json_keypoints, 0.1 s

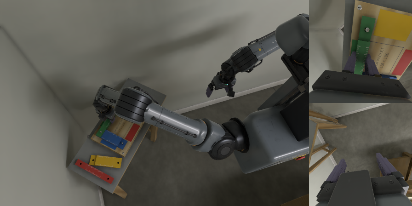R 314 64 195, 0 0 -100, 0 -100 0, 94. L 380 623 51, 1 0 -100, -69 -73 0, 29. Base. Camera -110 548 1132, 43 -15 -89, -28 -96 3
{"right": {"points": [314.0, 63.8, 314.9, 314.0, 120.9, 194.9, 314.0, 6.9, 194.9]}, "left": {"points": [379.3, 623.9, 171.5, 363.3, 605.5, 51.5, 397.1, 641.1, 51.5]}, "base": [0.0, 0.0, 0.000]}

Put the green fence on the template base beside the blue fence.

{"right": {"points": [314.4, 63.4, 315.1, 314.4, 120.4, 195.1, 314.4, 6.4, 195.1]}, "left": {"points": [380.4, 622.9, 168.0, 373.4, 615.7, 48.0, 387.5, 630.4, 48.0]}}
